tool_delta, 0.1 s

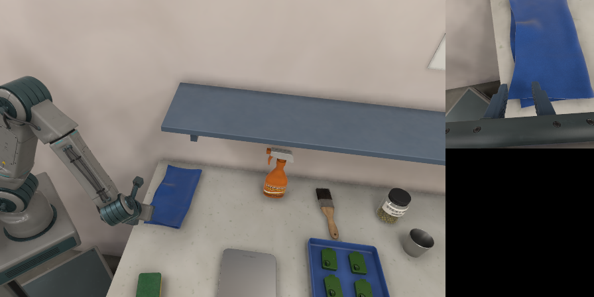R -212 882 659, 15 79 60, 97 -1 -22, 36. Camera 1811, 4 67 75, 100 -6 0

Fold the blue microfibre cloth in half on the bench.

R508487519498499499497
